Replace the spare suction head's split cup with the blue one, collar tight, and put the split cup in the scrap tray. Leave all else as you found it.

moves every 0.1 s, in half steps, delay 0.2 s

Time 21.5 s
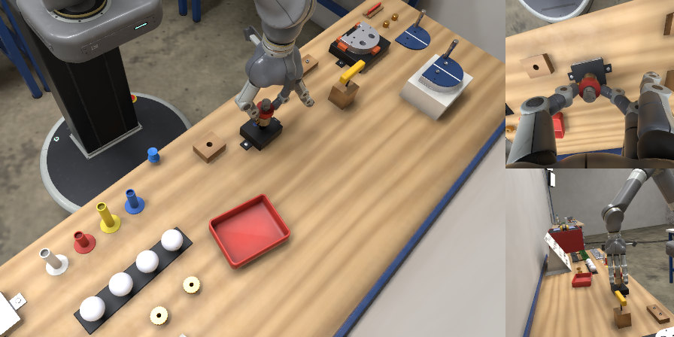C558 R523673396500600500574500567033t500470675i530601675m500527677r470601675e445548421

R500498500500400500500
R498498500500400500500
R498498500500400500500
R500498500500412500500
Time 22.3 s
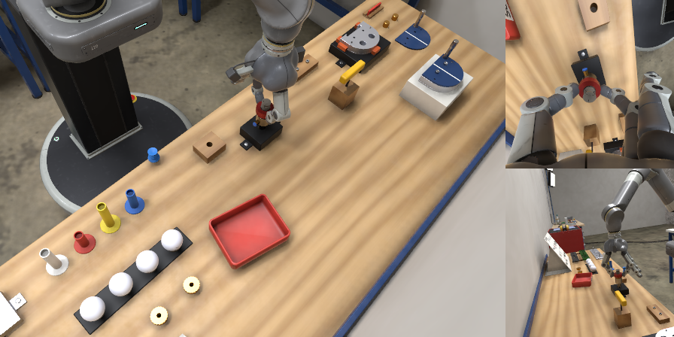C558 R523673396500600500452500588033t500470675i530601675m500527677r470601675e441551412

hold
Rt500518494i500506497m500471489r500506497
R500498500500504500500t500508498i500503499m500488497r500503499
R500498500500508500500t500499500i500499500m500501500r500499500
R500498500500526500500t500498500m500501500
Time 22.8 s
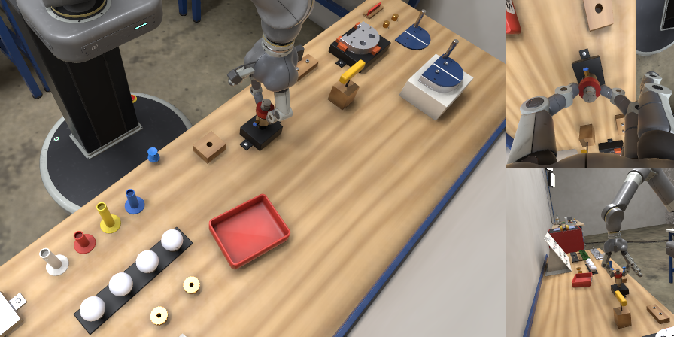C558 R523673396500600500451500587033t500470675i530603673m500527677r470603673e441551412

R500498500500546500500t500497500m500502500
R498500500500570500500t500496500m500503500
R498500500500592500500t500496500i500510495m500504500r500510495
R500500500500602500500i500510495m500504500r500510495
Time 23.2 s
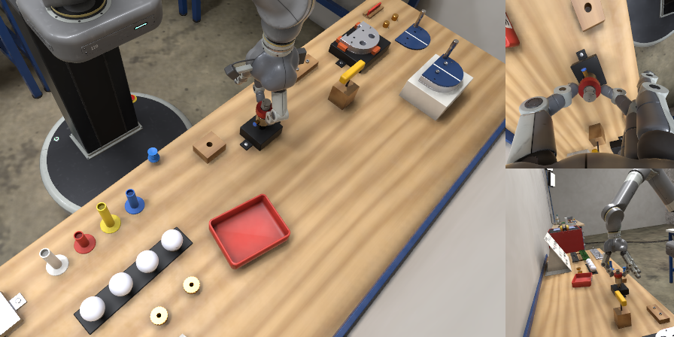C558 R523673396500600500477500597039t500467675i530595678m500530678r470595678e442550414

R500500500500604500500t500499500i500516490r500516490
R500498500500602500500t500499500i500517488r500517488
R500498500500602500500i500512492r500512492
R500500500500602500500i500510492r500510492
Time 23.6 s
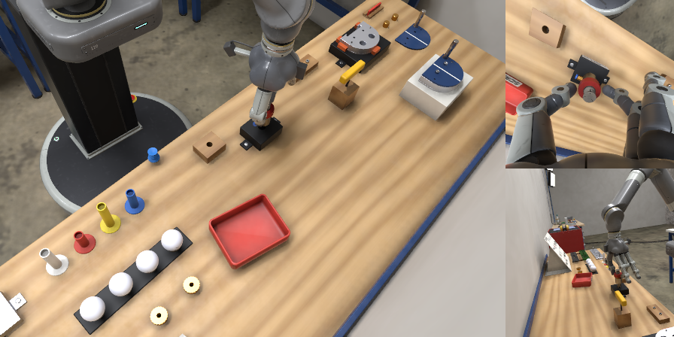C558 R523673396500600500552500585047t500464675i530608671m500534678r470608671e444548420

R500500500500602500500i500508493r500508493
R500500500500602500500t500499501i500505496r500505496
R500500500500602500500i500508493r500508493
R500500500500602500500i500505496r500505496
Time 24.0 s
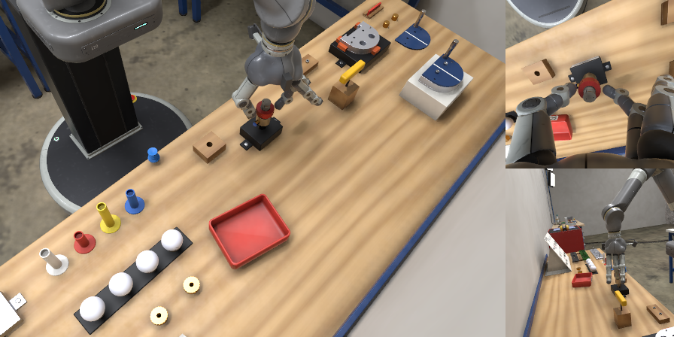C558 R523673396500600500598500522047t500464675i530618663m500534678r470618663e447547424

R500500500500602500500i500504496r500504496
R500500500500602500500
R500500500500602500500
R500498500500602500500
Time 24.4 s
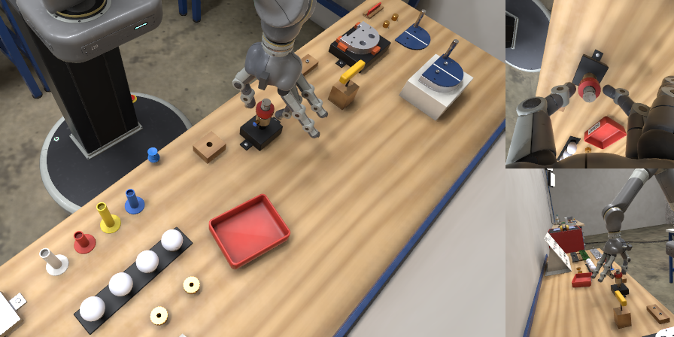C558 R523673396500600500583500445048t500463676i530623658m500534678r470623658e449547428

R498498498500602500500
R498500500500602500500
R500500500500602500500
R500500500500602500500
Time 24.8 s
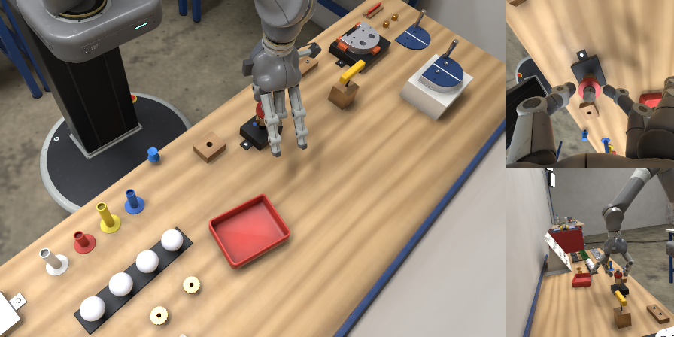C558 R523673396500600500518500402048t500463676i530625657m500534678r470625657e451547432

R500500500500602500500
R500500500500602500500
R500500500500602500500
R500500502498602500500
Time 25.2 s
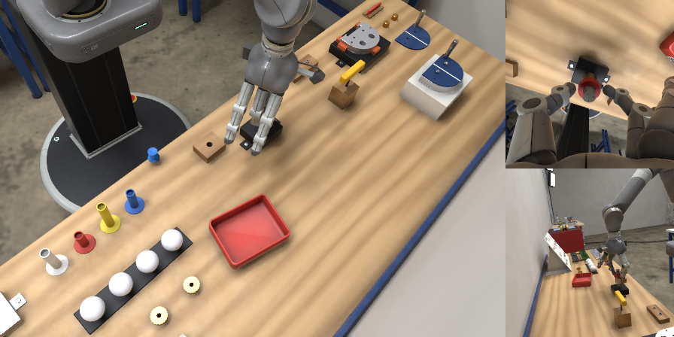C558 R523673396500600500442501419048t500463676i530625657m500534678r470625657e453547436

R500500500498602500500
R500500500500602500500
R498500500500600500500
R500500500500588500500e503500510
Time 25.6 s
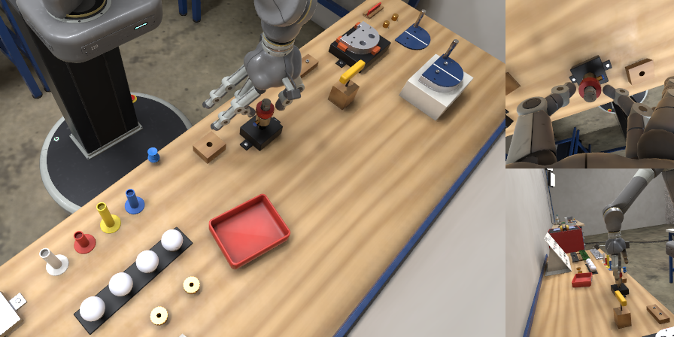C558 R524673396500600500401500485048t500463676i530625657m500534678r470625657e455547440

R500500502500570500500
R500500500500540500500
R500500500
hold
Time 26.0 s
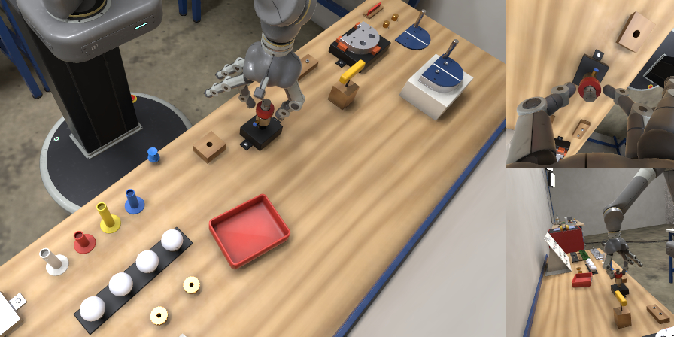C558 R524673396500600500411500545048t500463676i530625657m500534678r470625657e456547442

R500500498500500500500
R500500500
hold
Rt500503500m500498500
